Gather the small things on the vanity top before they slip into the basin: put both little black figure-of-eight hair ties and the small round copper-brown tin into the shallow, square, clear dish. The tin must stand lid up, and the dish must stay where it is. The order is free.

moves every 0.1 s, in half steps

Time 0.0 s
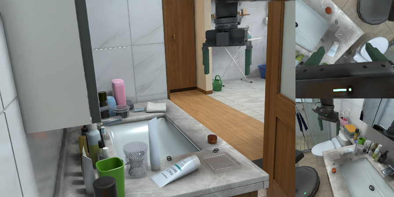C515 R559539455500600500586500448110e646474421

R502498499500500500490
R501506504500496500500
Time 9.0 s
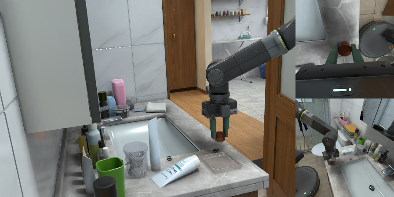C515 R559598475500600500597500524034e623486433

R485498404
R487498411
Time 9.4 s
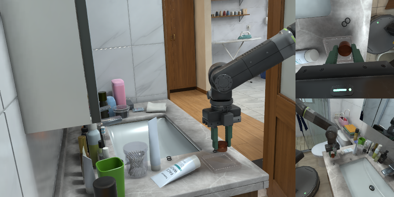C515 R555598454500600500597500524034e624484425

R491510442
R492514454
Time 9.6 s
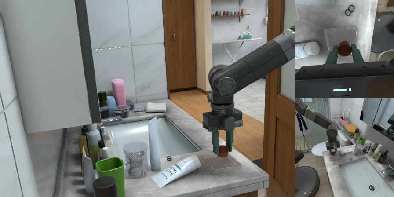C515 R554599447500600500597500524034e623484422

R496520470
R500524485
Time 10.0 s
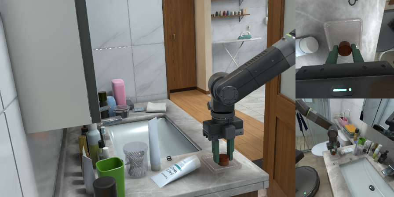C515 R553604443500600500597500524034e621486420

R502504499500500500508
hold
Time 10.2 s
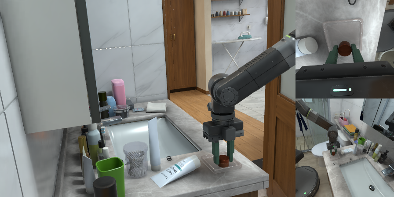C515 R553605443500600500597500524034e620486420

hold
hold
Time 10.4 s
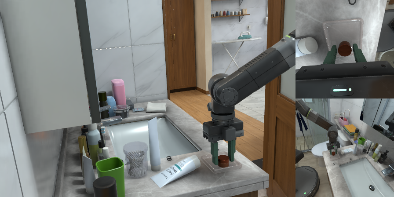C515 R553605443500600500597500524042e620486420

R502498501
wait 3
R500480500498502499500
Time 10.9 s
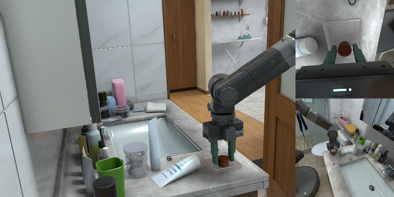C515 R553605443500600500597500524042e620486421

R496460501494502498500
R476438510488504499500
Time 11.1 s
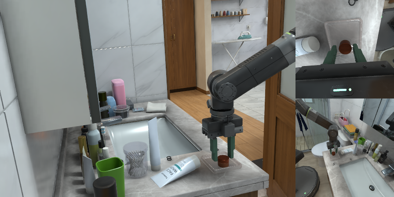C515 R553601443501600498597500523042e622485421

R450428521484506498489
R426444535483508495500
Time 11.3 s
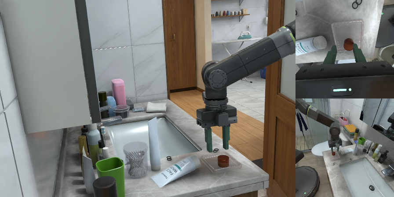C515 R548593446501600492598501521042e621486423

R409472543483508495500
R400492547480508497500
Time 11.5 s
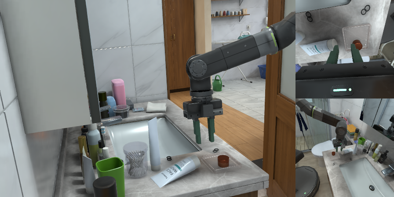C515 R538590450503599486598500518031e614491427

R400498545482506499500
R405512544486506498500
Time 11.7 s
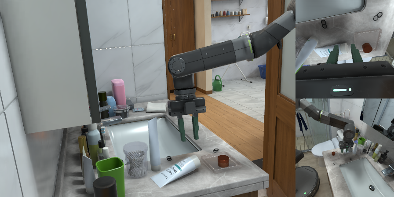C515 R527590455504598479599500516031e605499432

R414526540490504499500
R438544528
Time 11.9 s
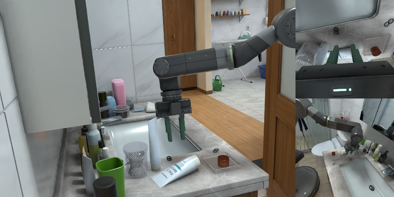C515 R518592460504597475599499514031e597510436

R466550517
R486540506
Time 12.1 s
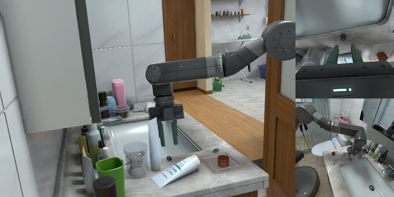C515 R513598462504597474599500514031e593516438

R495526503
R500512500
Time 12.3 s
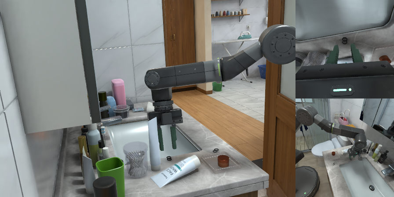C515 R512601462504597475599500514031e591517439

R502504499
hold
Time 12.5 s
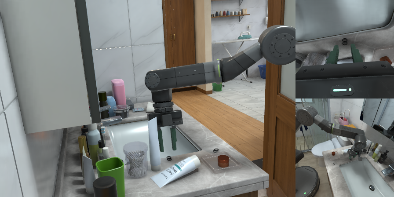C515 R513602462504597475599500514031e591518439

hold
R502508499500510500500
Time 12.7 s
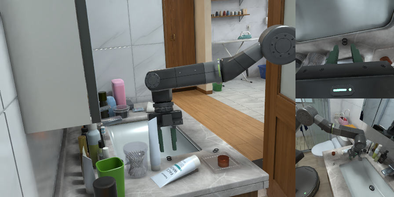C515 R513602462503597475599500514031e591518439

R502518499500516500500
R502524499500512500500
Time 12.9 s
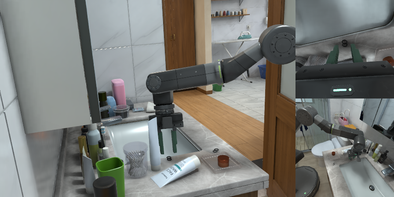C515 R513604462502597474600500507031e592517439

R501522498
R501516498
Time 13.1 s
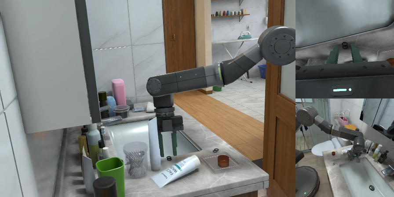C515 R512607462502597474600500506031e591518439

R502510499
hold
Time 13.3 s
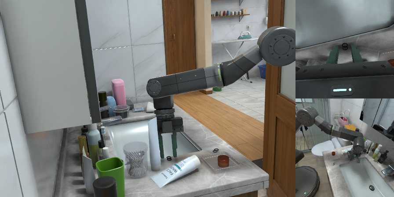C515 R513608462502597474600500506031e591518439

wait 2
R502500501500500500468
hold
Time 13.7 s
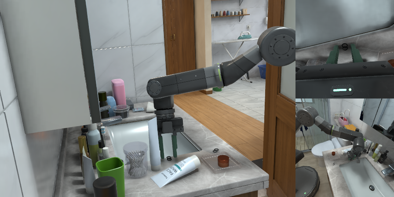C515 R513608462502597474600500506031e591519439

hold
R501498498
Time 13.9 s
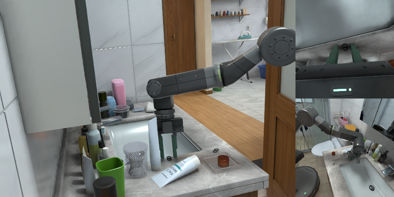C515 R513608462502597474600500506031e591519439

hold
hold
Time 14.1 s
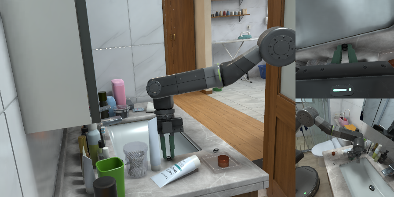C515 R512608462502597474600500506014e591519439

R502498499
hold
R502490499
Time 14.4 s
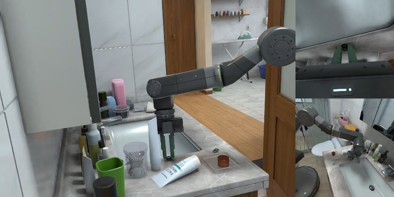C515 R513608462502597474600500506014e591519439

R502478501
R502468501
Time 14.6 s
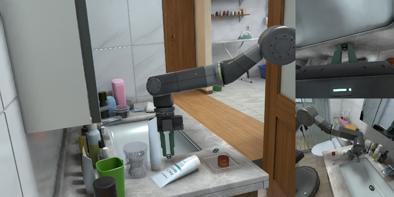C515 R513605462502597474600500506014e591518439

R502466499
R502472499
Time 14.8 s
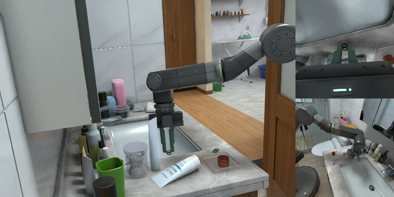C515 R513602462502597474600500506014e592517439

hold
hold
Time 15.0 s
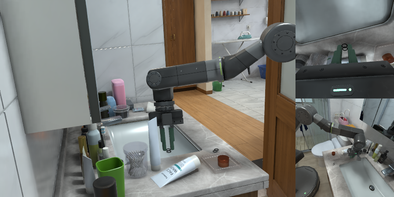C515 R513601462502597474600500506014e592516439

hold
hold
R514496496
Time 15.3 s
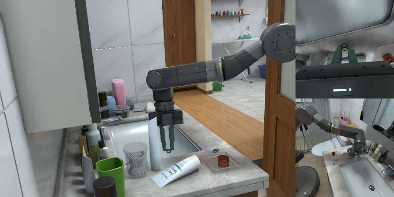C515 R513601462502597474600500506014e592516439

R530492490
R557492483
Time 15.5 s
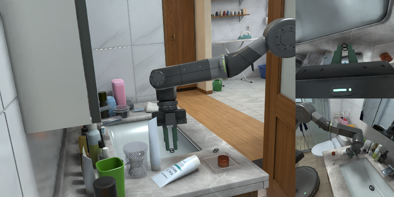C515 R517600461502597474600500506014e594513438

R577494476
R589496473
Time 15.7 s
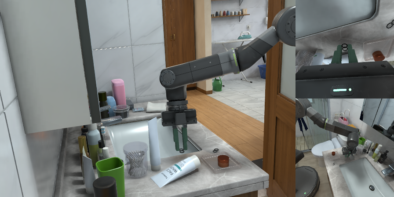C515 R526600458501597474600500506014e600506436

R589498473
R582500475
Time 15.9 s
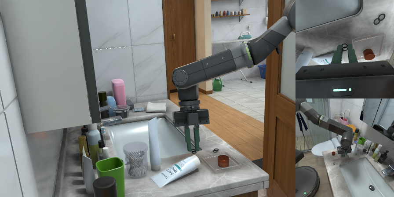C515 R535600455501597474600500506014e606499435

R572502479
R561508482
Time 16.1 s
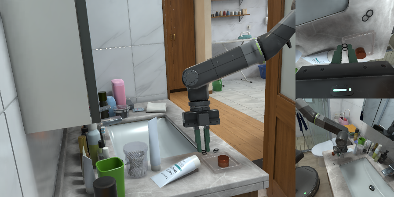C515 R542601453501597474600500506014e611495433

R550512485
R534518491
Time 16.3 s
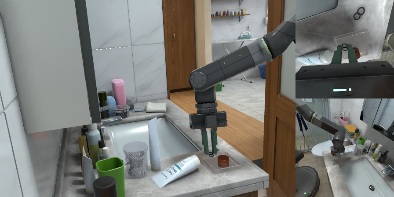C515 R547602452502597474600500506014e614492432

R518522495
R507520498
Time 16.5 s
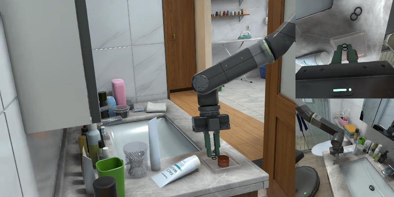C515 R548605452502597474600500506014e614492432

R502512499500500500514
R502504499500500500506
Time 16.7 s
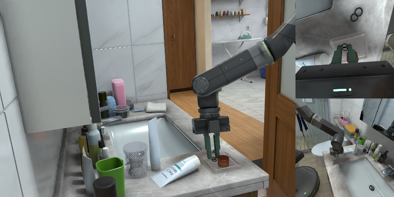C515 R548606452502597474600500506016e613493433

hold
R500500500
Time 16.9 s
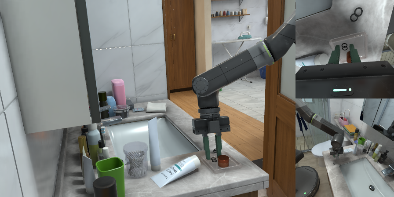C515 R548606452502597474600500506025e613493433

hold
hold
R502498499
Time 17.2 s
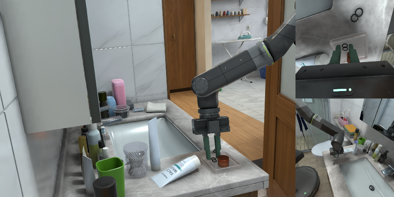C515 R548606452502597474600500506020e613493433

hold
hold
R502488501504506501500
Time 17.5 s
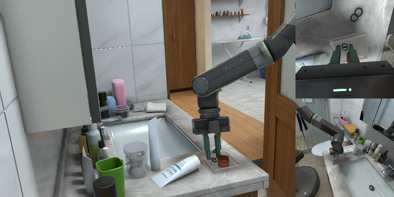C515 R548606452502597474600500506020e613493433

R501476504506514502500
R505472512508524500500
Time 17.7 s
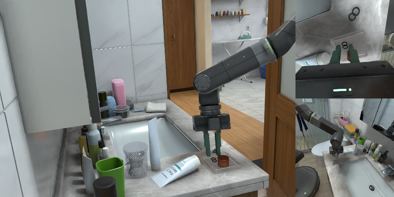C515 R548603452500597477600500499020e615491432

R508478523511532499511
R510484530513536499500
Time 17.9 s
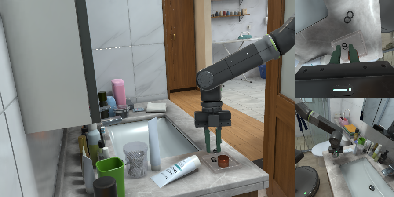C515 R549601455497598481599500487020e617490432

R512490532511536499500
R510496530511532497500
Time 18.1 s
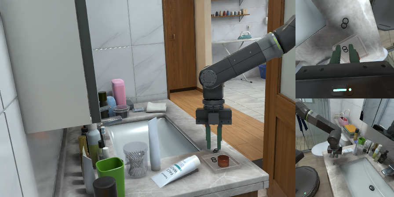C515 R550600459496599485597500474030e619488432

R509498527509528496500
R511500528509530496500
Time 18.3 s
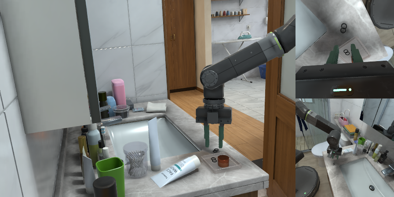C515 R551600462496599489593500464031e620488432

R514500533512532495500
R514502533512534495500
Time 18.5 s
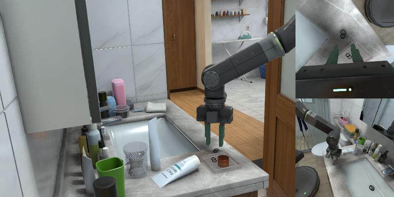C515 R552600465497600494588500453031e620488432

R514504533512534495500
R511508526510530494500
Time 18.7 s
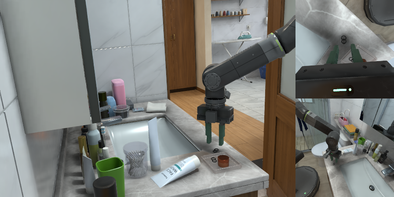C515 R553601469498600498582500442031e620488433

R507508519505522495500
R504506509503512497500
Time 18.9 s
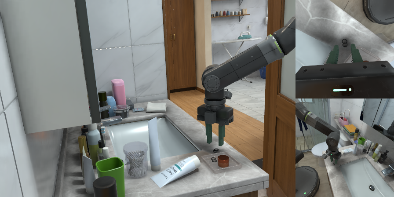C515 R554602471500600499577500436031e619489433

R503500503
hold
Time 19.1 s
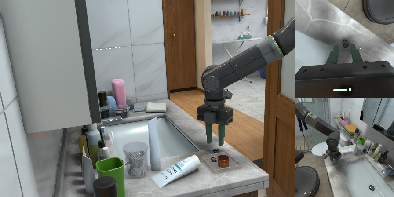C515 R554602471500600500577500436031e619489434

hold
R502510499500492500500
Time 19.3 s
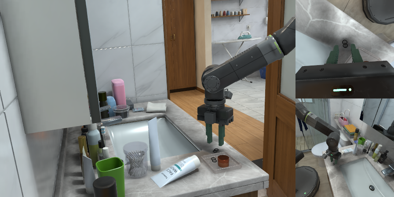C515 R554602471500600500577500436031e619489434

R503520497500484500500
R502526499500488500500
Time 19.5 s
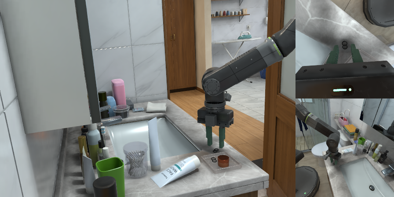C515 R554605471500600500581500441031e618489434

R502524499
R502518499
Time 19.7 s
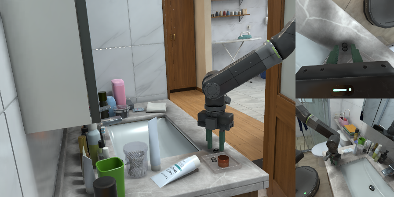C515 R554608471500600500581500442031e617490434

R501510498
hold
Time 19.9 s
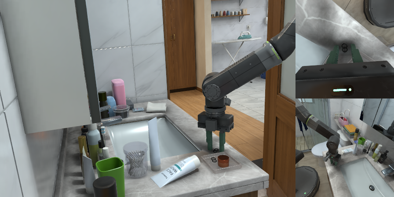C515 R554609471500600500581500442031e616491434

hold
R501498498500500500468
hold
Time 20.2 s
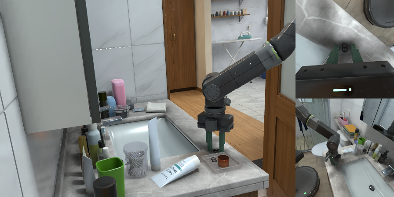C515 R554609471500600500581500442031e616491434

hold
hold
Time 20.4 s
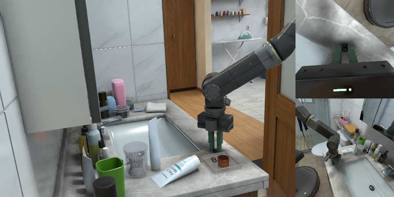C515 R554609471500600500581500442015e616491434

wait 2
R502496501
R502486501
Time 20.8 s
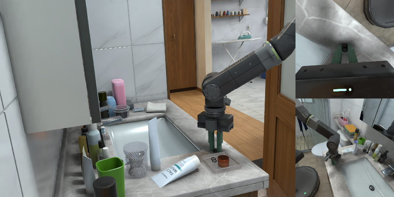C515 R554608471500600500581500442015e616491434

R502472499
R502466499
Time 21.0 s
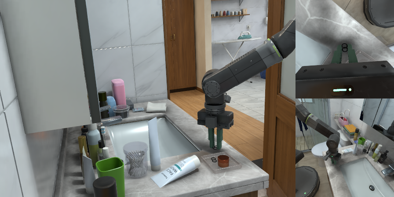C515 R554605471500600500581500442015e617490434

R502468499
R501480498
